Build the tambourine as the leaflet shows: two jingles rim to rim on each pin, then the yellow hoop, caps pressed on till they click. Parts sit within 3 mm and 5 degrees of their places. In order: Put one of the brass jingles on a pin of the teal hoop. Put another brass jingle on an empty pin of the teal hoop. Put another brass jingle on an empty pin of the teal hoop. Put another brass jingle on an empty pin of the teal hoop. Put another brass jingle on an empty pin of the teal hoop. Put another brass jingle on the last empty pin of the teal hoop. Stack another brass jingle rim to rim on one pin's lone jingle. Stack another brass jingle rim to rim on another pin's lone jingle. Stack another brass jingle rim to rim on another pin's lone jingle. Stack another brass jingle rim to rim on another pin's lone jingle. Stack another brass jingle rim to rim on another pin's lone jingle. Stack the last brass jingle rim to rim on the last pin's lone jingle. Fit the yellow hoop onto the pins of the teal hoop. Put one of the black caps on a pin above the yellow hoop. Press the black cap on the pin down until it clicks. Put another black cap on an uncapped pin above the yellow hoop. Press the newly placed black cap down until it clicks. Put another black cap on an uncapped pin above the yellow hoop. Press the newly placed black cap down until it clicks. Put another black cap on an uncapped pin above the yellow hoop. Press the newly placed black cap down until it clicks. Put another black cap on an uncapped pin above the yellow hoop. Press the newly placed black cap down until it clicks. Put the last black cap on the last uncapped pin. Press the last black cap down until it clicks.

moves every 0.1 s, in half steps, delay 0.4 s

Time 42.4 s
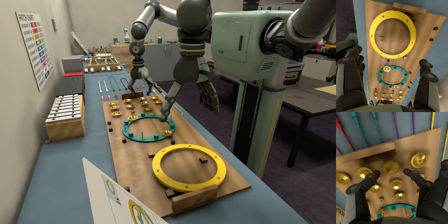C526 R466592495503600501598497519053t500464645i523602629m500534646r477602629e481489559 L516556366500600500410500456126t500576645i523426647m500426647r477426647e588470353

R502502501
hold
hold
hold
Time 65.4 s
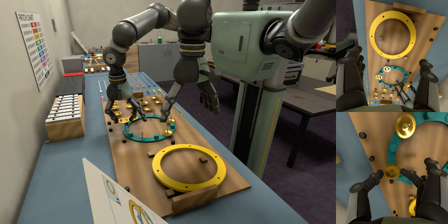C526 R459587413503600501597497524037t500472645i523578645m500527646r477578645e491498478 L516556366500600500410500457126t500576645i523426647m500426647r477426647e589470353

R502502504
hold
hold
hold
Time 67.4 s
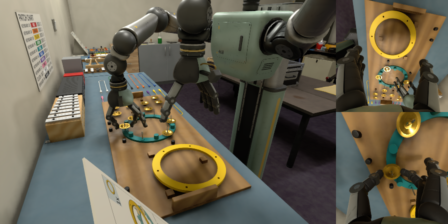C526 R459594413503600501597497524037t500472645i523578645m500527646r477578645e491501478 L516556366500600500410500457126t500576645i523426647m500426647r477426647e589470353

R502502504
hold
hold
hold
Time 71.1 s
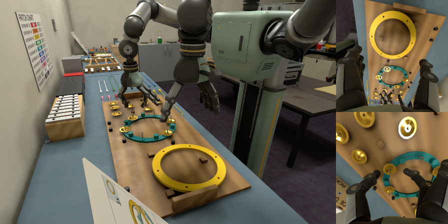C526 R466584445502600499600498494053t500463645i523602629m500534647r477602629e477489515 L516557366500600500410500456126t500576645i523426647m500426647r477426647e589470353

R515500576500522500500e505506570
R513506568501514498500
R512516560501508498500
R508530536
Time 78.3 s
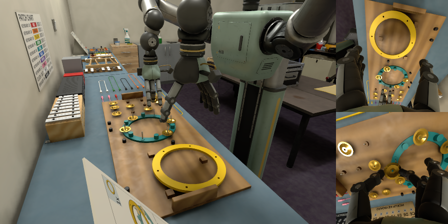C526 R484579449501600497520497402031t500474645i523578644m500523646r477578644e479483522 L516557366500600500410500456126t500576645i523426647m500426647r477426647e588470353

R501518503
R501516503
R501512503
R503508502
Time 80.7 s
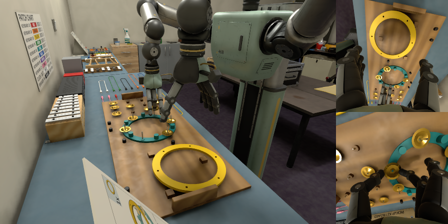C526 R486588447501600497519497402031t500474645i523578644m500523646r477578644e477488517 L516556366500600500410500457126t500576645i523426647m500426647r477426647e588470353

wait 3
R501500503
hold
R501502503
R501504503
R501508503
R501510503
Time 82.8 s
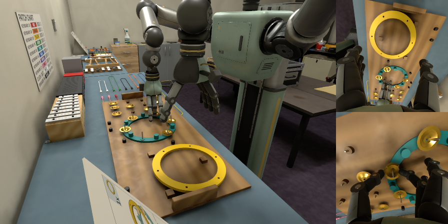C526 R486595447501600497519497402031t500474645i523578644m500523646r477578644e476492516 L516557366500600500410500456126t500576645i523426647m500426647r477426647e588470353

Ri500507496r500507496
Ri500507496r500507496
Ri500506497r500506497
Rt500499500i500507496m500500499r500507496
Rt500494500i500511493m500507500r500511493
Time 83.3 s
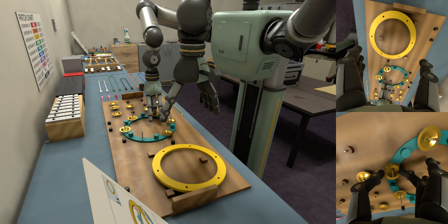C526 R486595447501600497519497402032t500474645i523581644m500523646r477581644e476492516 L516556366500600500410500457126t500576645i523426647m500426647r477426647e588470353

Rt500490500i500512491m500511500r500512491
Ri500510492m500511501r500510492
hold
hold
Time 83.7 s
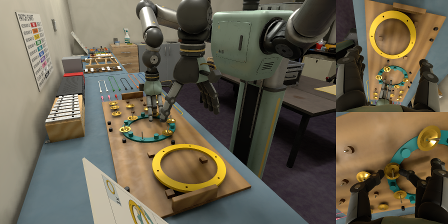C526 R486595447501600497519497402032t500474644i523590639m500523646r477590639e476492516 L516556366500600500410500457126t500576645i523426647m500426647r477426647e588470353

Ri500502498m500501500r500502498
hold
Ri500502498r500502498
Ri500503497r500503497
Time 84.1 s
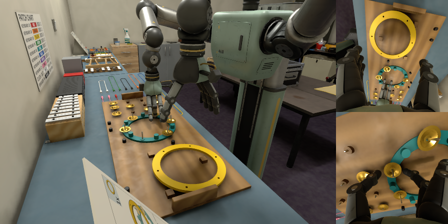C526 R486595447501600497519497402051t500465644i523601631m500534647r477601631e476492516 L516556366500600500410500457126t500576645i523426647m500426647r477426647e588470353

Ri500503497
hold
R502498501
R503492502
R503484502
R501472503
R498462503
R486460507502502501500
R471464512502504501500
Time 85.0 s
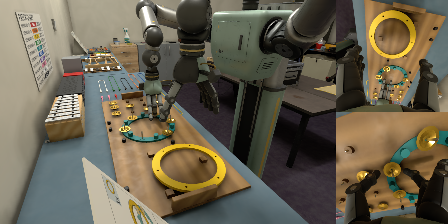C526 R486594447501600497519497402053t500464644i523600631m500535647r477601631e476492516 L516556366500600500410500457126t500576645i523426647m500426647r477426647e588470353

R448478519500510500500
R432492528500516500500
R421498535500520500500
R418498535500520500500
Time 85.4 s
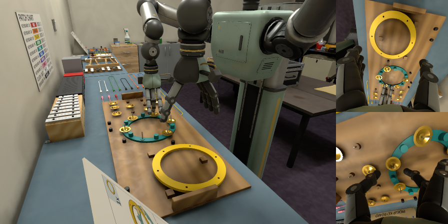C526 R484587448501600497518497402053t500464644i523600631m500535647r477601631e477488518 L516556366500600500410500457126t500576645i523426647m500426647r477426647e588470353

R420498536499520502500e499502521
R420498536499520502500
R421494535500520500500
R421494535500520500500
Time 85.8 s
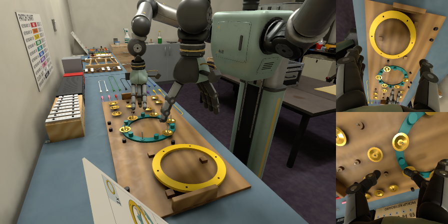C526 R468585454501600497506497400053t500464644i523600631m500535647r477601631e476488524 L516556366500600500410500457126t500576645i523426647m500426647r477426647e588470353

R422496533501518503500
R431504529501518503500
R452524519
R471544512500504500500
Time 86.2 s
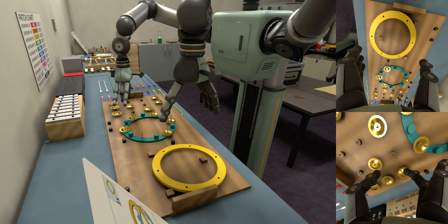C526 R451584461501600497491497400053t500464644i523600631m500535647r477601631e476488529 L516556366500600500410500457126t500576645i523426647m500426647r477426647e589470353

R490548505
R498542503e496520488
R502528501
R503516502
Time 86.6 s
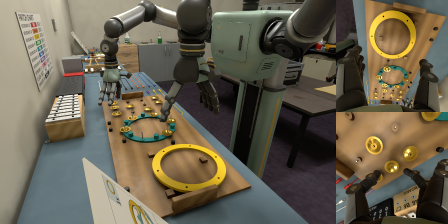C526 R437588466500600497481497402053t500464644i523600631m500535647r477601631e475491529 L516556366500600500410500457126t500576645i523426647m500426647r477426647e589470353

R503508502
R502502501
hold
hold
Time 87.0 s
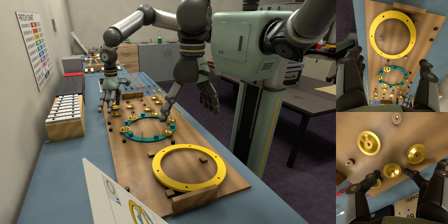C526 R436596466500600497481497402053t500464644i523600631m500535647r477601631e474496527 L516556366500600500410500456126t500576645i523426647m500426647r477426647e589470353

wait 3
Rt500503501i500502498m500496500r500502498
Rt500504501m500495500
Rm500495500
Rt500505500m500494500
Rt500505500m500494500
Rt500506500m500494500
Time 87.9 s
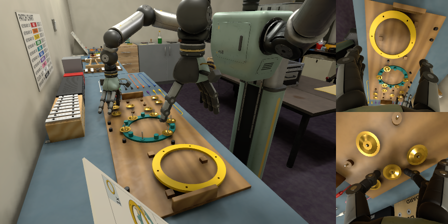C526 R436597466500600497481497402053t500464644i523600631m500534647r477601631e474497527 L516556366500600500410500457126t500576645i523426647m500426647r477426647e589470353

Rt500505500m500498500
Rt500502499m500496499
Rt500505498i500500499m500490497r500500499
Rt500505498i500497503m500488497r500496503
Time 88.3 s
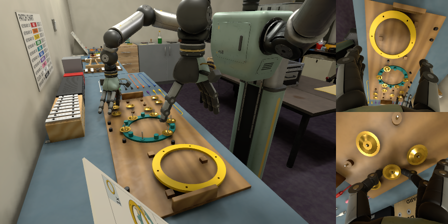C526 R436597466500600497480497402041t500469645i523600632m500528647r477600632e474497527 L516556366500600500410500457126t500576645i523426647m500426647r477426647e589470353

Rt500507498i500495504r500494505
Ri500495504r500495504
Ri500495503r500497502
Ri500496503
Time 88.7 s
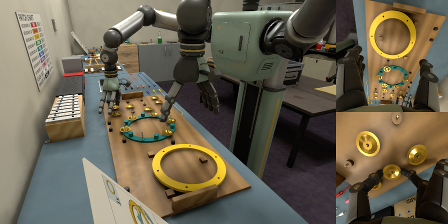C526 R436597466500600497480497402038t500471645i523598633m500527647r477598633e474497527 L516556366500600500410500457126t500576645i523426647m500426647r477426647e589470353

hold
Rt500506499i500495503r500497502
R502496501i500498501r500496502
R502494501
R502492501i500498501r500497502
R502492501i500496502r500496502
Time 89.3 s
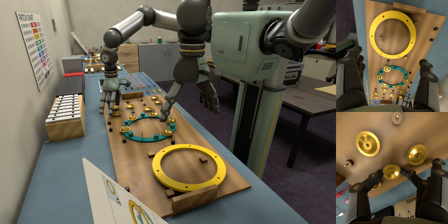C526 R436597466500600497480497402038t500471645i523592638m500526647r477591639e474497527 L516556366500600500410500457126t500576645i523426647m500426647r477426647e589470353

R502490501
R502482501i500496502r500498501
R502468501i500496502r500498501
R502458501i500496502r500497501
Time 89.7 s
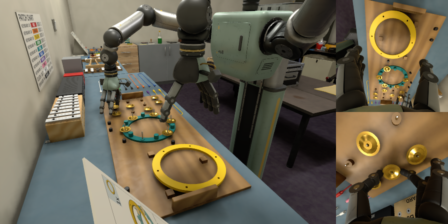C526 R436596466500600497480497402038t500471645i523589640m500526647r477587641e474496527 L516556366500600500410500457126t500576645i523426647m500426647r477426647e589470353

R504452500
R510456488
R523466467500498500500
R533480452500496500500
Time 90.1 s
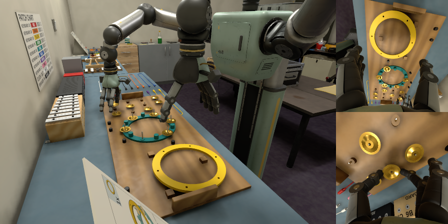C526 R436592466500600497480497402038t500471645i523584642m500526647r477584643e474494528 L516556366500600500410500457126t500576645i523426647m500426647r477426647e589470353

R537490443500494500500e507492452
R541494436500494500500
R545494434500492500500
R549496432500492500500
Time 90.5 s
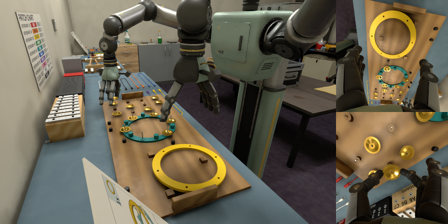C526 R438583463499600497481497402038t500471645i523581644m500526647r477580644e476490527 L516556366500600500410500457126t500576645i523426647m500426647r477426647e589470353

R547494430500492500500
R548492429500492500500
R549492427500492500500e520498432
R551492424498492499500e524498430
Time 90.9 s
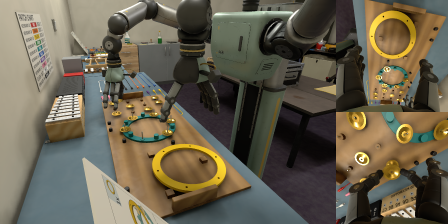C526 R447582449500600497486497401038t500471645i523581644m500526647r477580644e477489517 L516556366500600500410500456126t500576645i523426647m500426647r477426647e589470353

R550492425497492501500
R548494429499492502500
R545494434500490500500
R541494436498492499500
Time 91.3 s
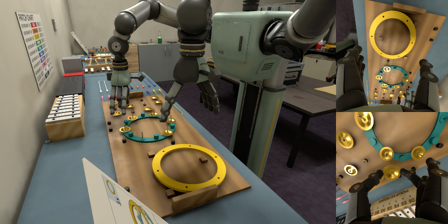C526 R457581433500600498492498400038t500471645i523581644m500526647r477580644e480489503 L516556366500600500410500457126t500576645i523426647m500426647r477426647e589470353

R537494438497494501500
R537494443499496502500
R536496447500498500500
R532504454
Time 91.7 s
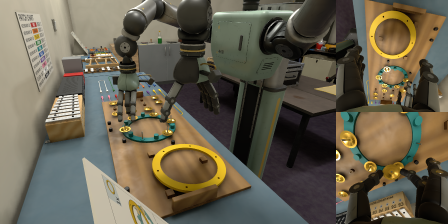C526 R467580417500600497498497400038t500471645i523581644m500526647r477580644e486489489 L516557366500600500410500457126t500576645i523426647m500426647r477426647e588470353

R523518465
R513528480
R506530494
R503526502e504512493
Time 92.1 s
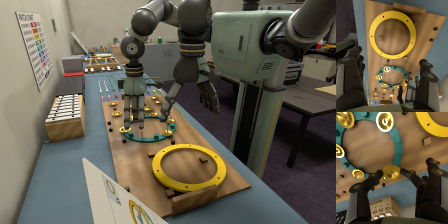C526 R475579403500600497502497400038t500471645i523581644m500526647r477580644e494491476 L516556366500600500410500457126t500576645i523426647m500426647r477426647e588470353

R502518504e503508495
R502506504
hold
hold
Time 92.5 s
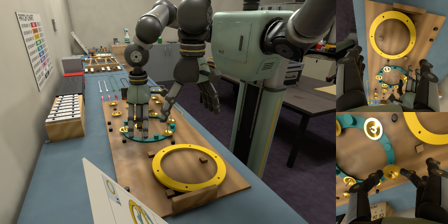C526 R478584398500600497502497400038t500471645i523581644m500526647r477580644e498496471 L516557366500600500410500457126t500576645i523426647m500426647r477426647e588470353

hold
hold
hold
hold
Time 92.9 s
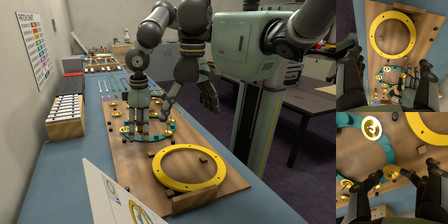C526 R479587398500600497502497400038t500471645i523581644m500526647r477580644e498496471 L516556366500600500410500457126t500576645i523426647m500426647r477426647e588470353

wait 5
R501498506
hold
hold
hold
R502502504
R503504507
R503504507
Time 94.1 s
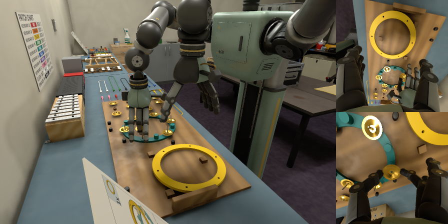C526 R478587398500600497502497400038t500471645i523581644m500526647r477580644e498496471 L516556366500600500410500457126t500576645i523426647m500426647r477426647e588470353

R502502504
R502502504
R502502504
hold
R503500502
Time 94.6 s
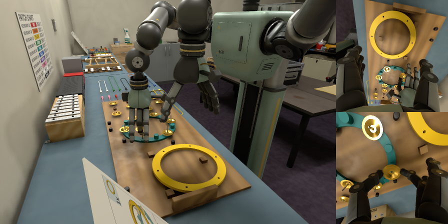C526 R479588398500600497502497400038t500471645i523581644m500526647r477580644e497496471 L516556366500600500410500457126t500576645i523426647m500426647r477426647e588470353

hold
hold
hold
hold
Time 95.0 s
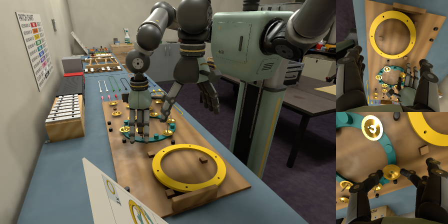C526 R479589398500600497502497400038t500471645i523581644m500526647r477580644e497497471 L516556366500600500410500457126t500576645i523426647m500426647r477426647e588470353

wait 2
R501500503
R501502503
R501504503
R500506504
R500506504
R501510503
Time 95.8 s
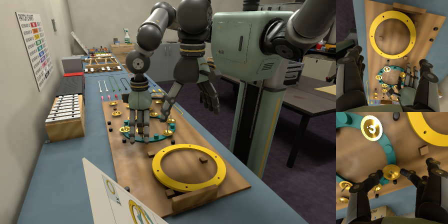C526 R479589398500600497502497400038t500471645i523581644m500526647r477580644e497497471 L516556366500600500410500457126t500576645i523426647m500426647r477426647e588470353

R503514502
R503516502
R502514504
R501514503
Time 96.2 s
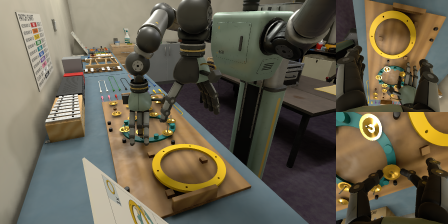C526 R479590398500600497502497400038t500471645i523581644m500526647r477580644e497498471 L516556366500600500410500457126t500576645i523426647m500426647r477426647e588470353

R501512503
R502510504
R502506504
R501502503
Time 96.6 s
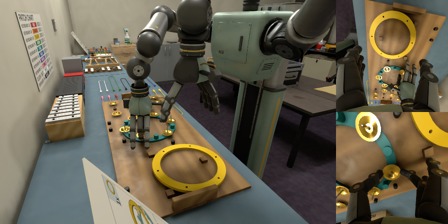C526 R479594398500600497502497400038t500471645i523581644m500526647r477580644e497500470 L516557366500600500410500457126t500576645i523426647m500426647r477426647e588470353

hold
hold
hold
hold
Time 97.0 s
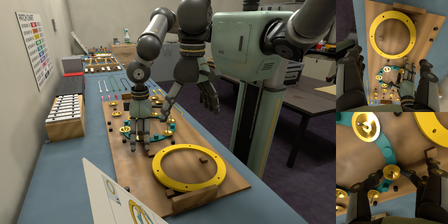C526 R479597398500600497502497400038t500471645i523581644m500526647r477580644e497502470 L516556366500600500410500457126t500576645i523426647m500426647r477426647e588470353

Rt500503499m500495499
Rt500499500m500499500
Rm500501500
Rt500499500
Rt500499500m500501500
Rm500501500
Rt500495500i500501499m500505500r500501499
Rt500493500i500511494m500507500r500511494
Rt500495500i500515491r500517490
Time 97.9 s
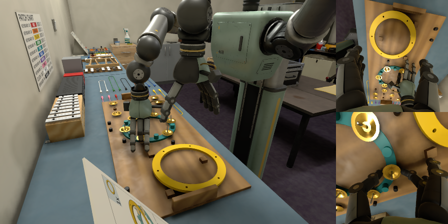C526 R479596398500600497502497400041t500469645i523581644m500528647r477580644e497502470 L516556366500600500410500457126t500576645i523426647m500426647r477426647e588470353

Ri500516490r500516490
Ri500511492r500512491
Ri500508493r500508494
hold
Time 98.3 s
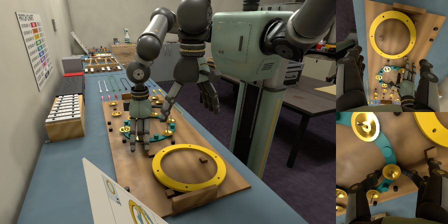C526 R479596398500600497502497400049t500465645i523586641m500532647r477585641e497502470 L516556366500600500410500457126t500576645i523426647m500426647r477426647e588470353

Ri500503497
Rr500501499
hold
hold
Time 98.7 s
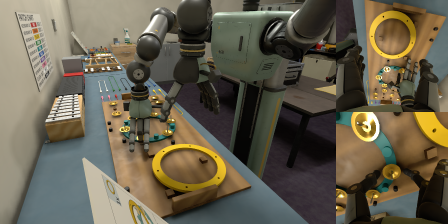C526 R479596398500600497502497400053t500464645i523599632m500534647r477599632e497502470 L516556366500600500410500457126t500576645i523426647m500426647r477426647e588470353

R501494503
R500486504
R502474504
R502466504
R500456507
R493452515
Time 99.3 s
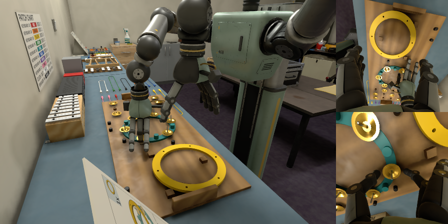C526 R479596398500600497502497400053t500464645i523599632m500534647r477603629e497502470 L516557366500600500410500457126t500576645i523426647m500426647r477426647e588470353

R480466535500502500500i500504496
R467482555500504500500
R460494569500506500500e462486552
R457496574500508500500e463486557
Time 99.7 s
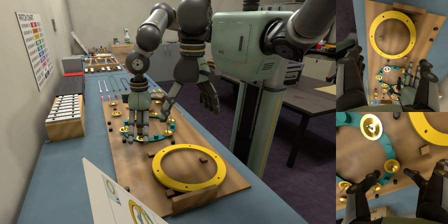C526 R478588399500600497502497400053t500464645i523599632m500535647r477603629e497498471 L516556366500600500410500457126t500576645i523426647m500426647r477426647e588470353

R455496573500508500500
R453496577500508500500
R451498576501508498500
R450500575500508500500
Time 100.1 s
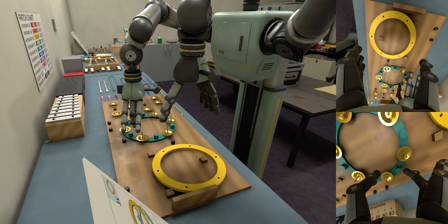C526 R471585410500600497498497400053t500464645i523599632m500535647r477603629e490493481 L516556366500600500410500457126t500576645i523426647m500426647r477426647e588470353

R450502575500508500500
R449500572500508500500e483496549
R449498572500506500500
R453498570500506500500
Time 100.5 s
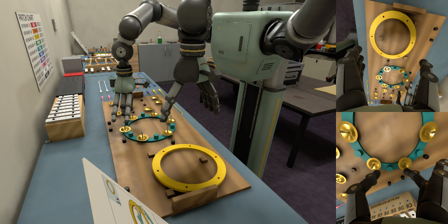C526 R460584426500600497492497400053t500464645i523599632m500535647r477603629e483491495 L516556366500600500410500456126t500576645i523426647m500426647r477426647e589470353

R458506566500506500500
R464514556
R480530535502502501500
R495544516
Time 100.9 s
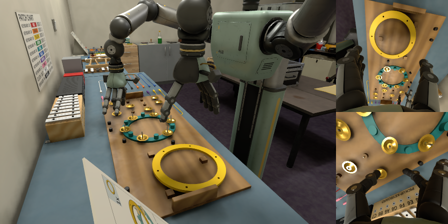C526 R449585441500600496487496401053t500464645i523599632m500535647r477603629e478491508 L516556366500600500410500457126t500576645i523426647m500426647r477426647e589470353

R502546504
R502536501
R503524502
R503514502e501506491
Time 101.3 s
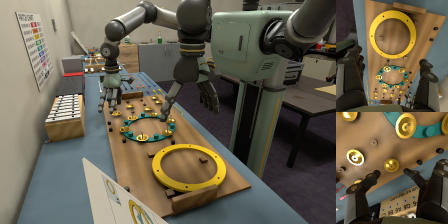C526 R442590451499600497484497401053t500464645i523599632m500535647r477603629e476493516 L516556366500600500410500457126t500576645i523426647m500426647r477426647e589470353

R502506501
hold
R502498501
hold
